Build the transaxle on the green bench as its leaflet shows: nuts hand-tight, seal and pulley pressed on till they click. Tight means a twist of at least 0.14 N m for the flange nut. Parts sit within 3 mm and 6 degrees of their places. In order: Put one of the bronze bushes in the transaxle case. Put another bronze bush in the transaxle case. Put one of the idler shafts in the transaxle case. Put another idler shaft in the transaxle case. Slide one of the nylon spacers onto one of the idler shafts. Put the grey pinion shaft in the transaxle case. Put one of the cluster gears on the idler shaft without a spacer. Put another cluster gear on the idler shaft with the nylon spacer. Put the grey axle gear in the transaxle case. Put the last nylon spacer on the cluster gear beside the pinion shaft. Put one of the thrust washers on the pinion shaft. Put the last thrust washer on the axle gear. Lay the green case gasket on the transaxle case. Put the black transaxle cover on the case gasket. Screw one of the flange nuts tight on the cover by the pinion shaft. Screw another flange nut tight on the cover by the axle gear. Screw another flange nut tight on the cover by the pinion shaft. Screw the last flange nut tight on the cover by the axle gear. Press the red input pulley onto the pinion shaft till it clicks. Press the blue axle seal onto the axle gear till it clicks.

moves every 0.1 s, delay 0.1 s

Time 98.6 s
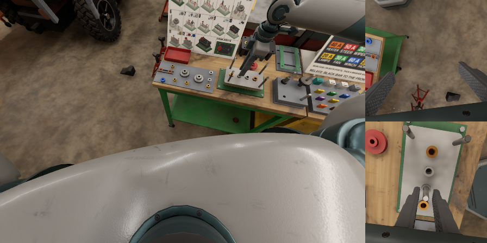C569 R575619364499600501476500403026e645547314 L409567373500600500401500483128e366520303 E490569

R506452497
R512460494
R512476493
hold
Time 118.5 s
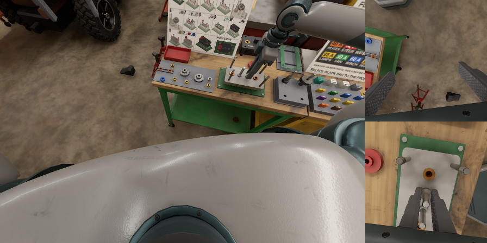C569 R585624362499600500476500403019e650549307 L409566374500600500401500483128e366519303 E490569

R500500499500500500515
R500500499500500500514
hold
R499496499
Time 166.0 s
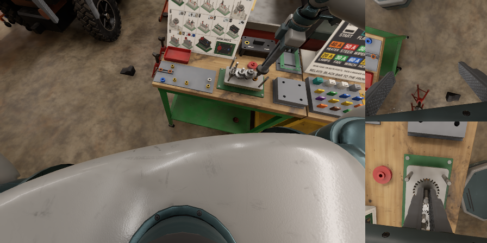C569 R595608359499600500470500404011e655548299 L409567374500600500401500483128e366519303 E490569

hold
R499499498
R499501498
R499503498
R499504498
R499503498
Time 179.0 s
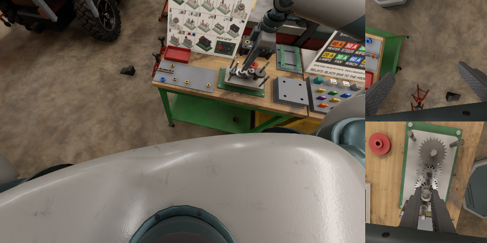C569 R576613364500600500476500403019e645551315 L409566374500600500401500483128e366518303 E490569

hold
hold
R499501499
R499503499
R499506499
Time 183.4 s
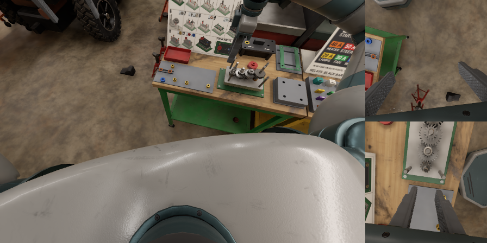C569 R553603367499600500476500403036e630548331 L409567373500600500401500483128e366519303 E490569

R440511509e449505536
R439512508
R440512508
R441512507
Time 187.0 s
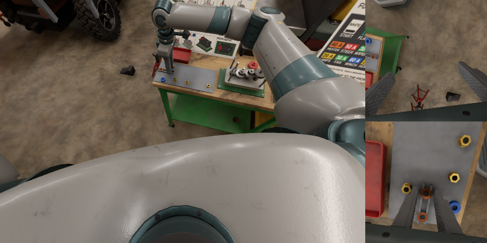C569 R484635379500600500476500403031e566566356 L409567373500600500401500483128e366519302 E490569

hold
R501500499
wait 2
R501499499500500500469
hold
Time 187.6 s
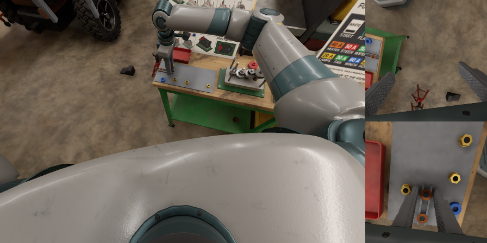C569 R484636379500600500476500403031e566566356 L409567373500600500401500483128e366519302 E490569

hold
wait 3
R501494499
R501487499
R501471500e499482503
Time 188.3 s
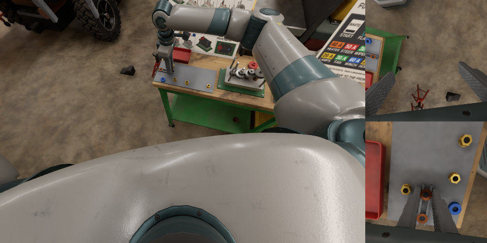C569 R484635379500600500476500403023e566566356 L409567373500600500401500483128e366519302 E490569

R503457500
R515452498
R530455496
R542459494
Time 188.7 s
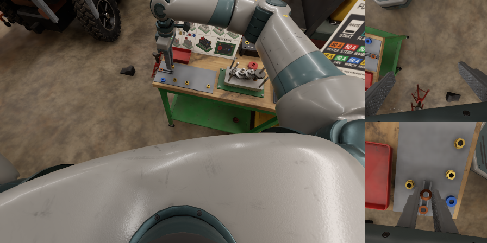C569 R485625380500600500476500403023e567560357 L409567373500600500401500483128e366519302 E490569

R548461493
R552469491
R555477491
R559483491e551490487
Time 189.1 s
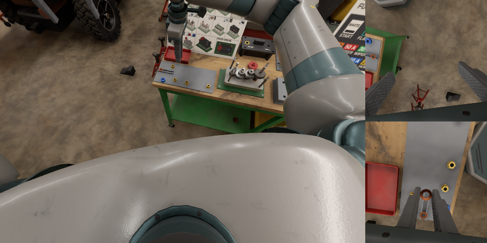C569 R498612378499600501476500403023e581554355 L409567373500600500401500483128e366519302 E490569

R561486491
R562487490
R562488490
R562488490
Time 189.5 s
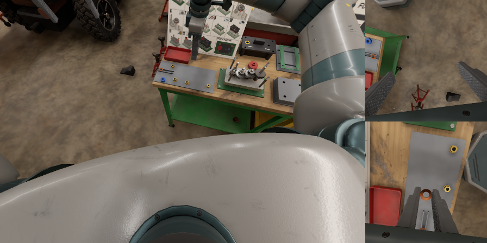C569 R518607375499600500476500403023e599550350 L409567373500600500401500483128e366519302 E490569

R562488490
R562488490
R561488490e547493469
R558491489
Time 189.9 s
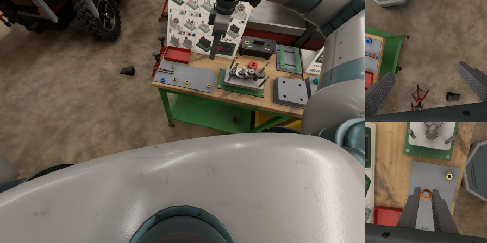C569 R538603372499600500476500403023e616549341 L409567373500600500401500483128e366519302 E490569

R554495488
R550499487
R546500488
R537504490
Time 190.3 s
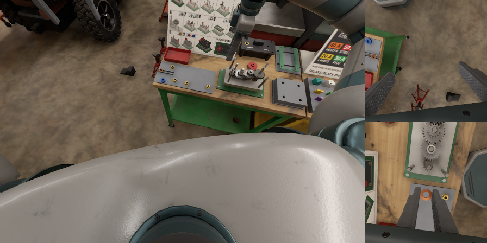C569 R556603369499600500476500403023e631549330 L409568373500600500401500483128e365519303 E490569

R526509493
R514513496
R506514498
R501510499
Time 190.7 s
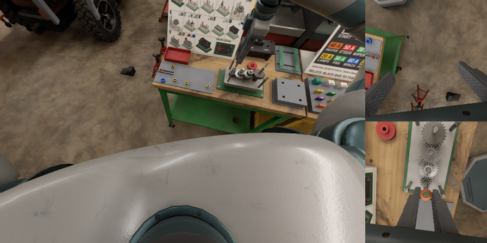C569 R566605366499600500476500403023e638550323 L409568373500600500401500483128e365519303 E490569

hold
R499501499
hold
hold
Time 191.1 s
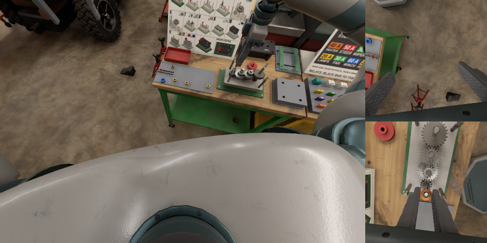C569 R566608366500600500476500403023e638551322 L409568373500600500401500483128e365519303 E490569

hold
hold
R499499499
R498499499
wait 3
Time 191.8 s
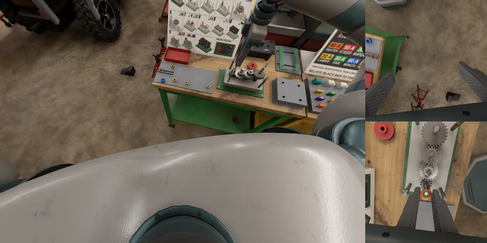C569 R566608366500600500476500403023e638551323 L409568373500600500401500483128e366519303 E490569

hold
R500502499
R500506498
R500510498
R500511498
R500511499
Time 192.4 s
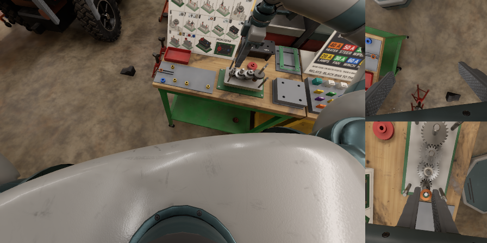C569 R566610366500600500476500403023e638552323 L409568373500600500401500483128e366519303 E490569

R500510499
R500507499
hold
hold
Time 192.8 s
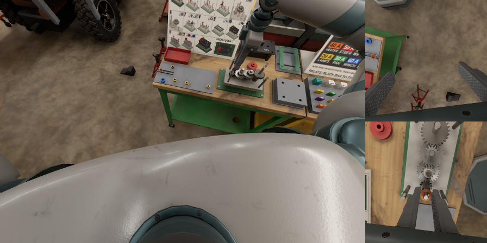C569 R566614366500600500476500403023e638553322 L409568373500600500401500483128e365519303 E490569

hold
R499501499
R499503499
R500506499
R500507499
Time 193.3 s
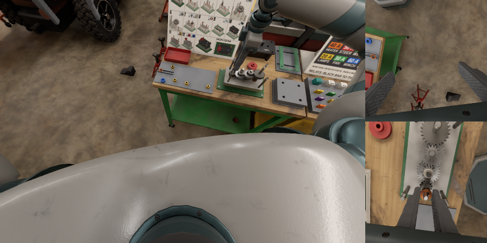C569 R566614366500600500476500403023e638554322 L409568373500600500401500483128e366519303 E490569

R500509499
R500509499
R500506499
hold
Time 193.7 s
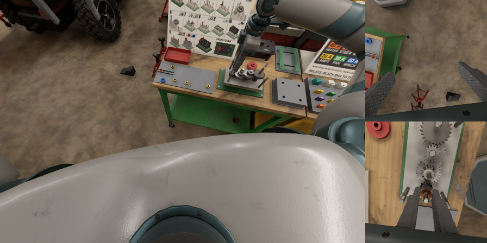C569 R566618366500600500476500403023e638555322 L409568373500600500401500483128e365519303 E490569

hold
R499500499500500500514
R499500499500500500510
hold
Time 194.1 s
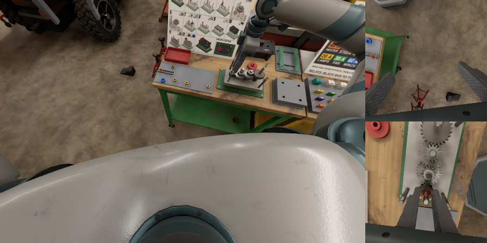C569 R566618366500600500476500403024e639555322 L409568373500600500401500483128e366519303 E490569

R500499499
R500495499
R500476499
R499457499
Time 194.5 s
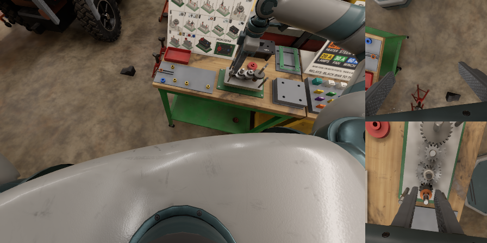C569 R566618366500600500476500403033e638555322 L409568373500600500401500483128e365519303 E490569

R497453500
R495463500
R496479500
hold
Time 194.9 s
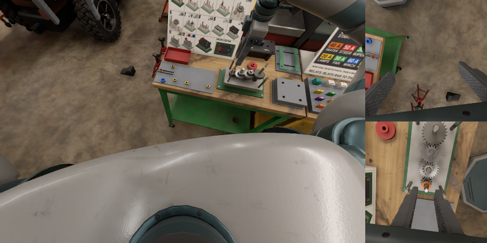C569 R565605367500600500476500403033e638551323 L409568373500600500401500483128e366519303 E490569

hold
hold
hold
R485499501
R471500503
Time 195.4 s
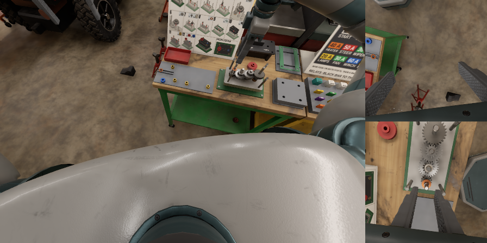C569 R564603367500600500476500403033e637550325 L409568373500600500401500483128e365519303 E490569

R459500505e470500529
R454500506
R447503507
R440507508
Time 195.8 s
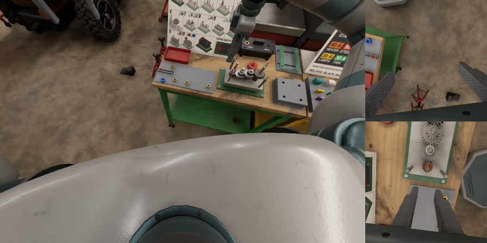C569 R552603369500600500476500403033e630549331 L409568373500600500401500483128e366519303 E490569

R435511509
R433513510
R432514509
R431514509
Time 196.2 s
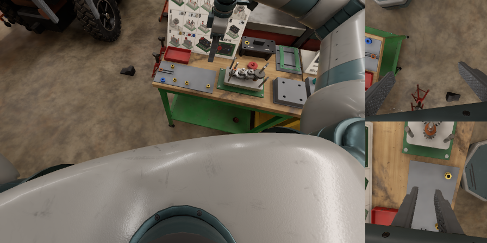C569 R529607373500600499476499403033e608552346 L409567373500600500401500483128e366519302 E490569

R432514510e436507526
R433513511
R434513512
R434513511
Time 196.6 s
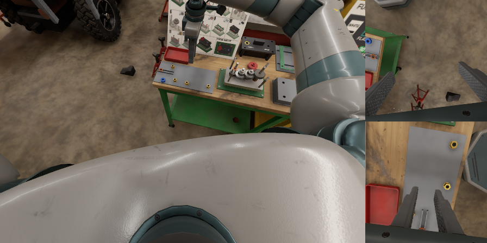C569 R507612376500600499476499403033e588555354 L409568373500600500401500483128e366519302 E490569

R433513511
R433513510
R441516509
R450520508
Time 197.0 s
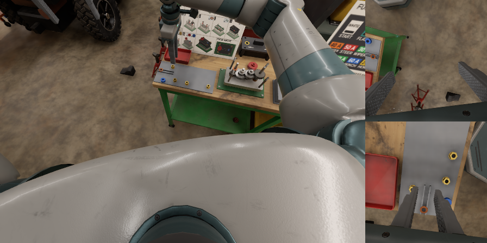C569 R488616380500600499476499403033e572557357 L409568373500600500401500483128e366519302 E490569

R459523507e457509499
R464524507
R474522505
R485521502
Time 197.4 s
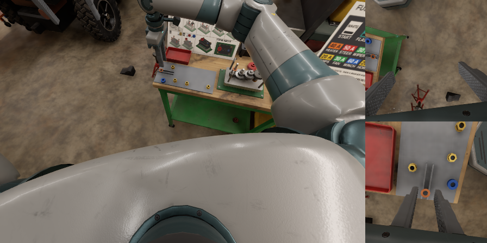C569 R474624382500600499476499403033e556560357 L409569373500600500401500483128e366519302 E490569

R494519500
R498516499
R499511499
hold
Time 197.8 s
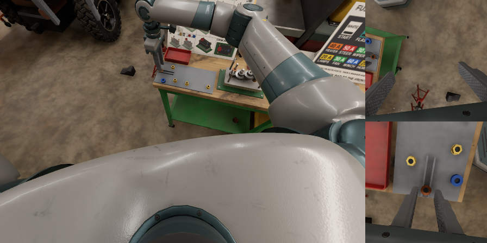C569 R471631383500600500476500403033e552564356 L409569373500600500401500483128e366519302 E490569

hold
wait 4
R502499500
R503499500
hold
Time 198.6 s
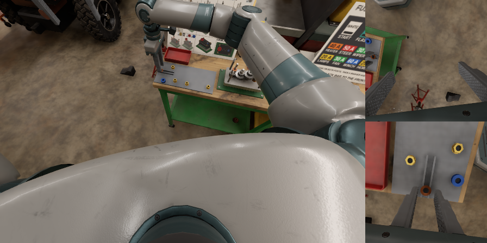C569 R470632383500600500476500403033e551565356 L409569373500600500401500483128e366519302 E490569

hold
hold
hold
R501503498500500500503
R500507498
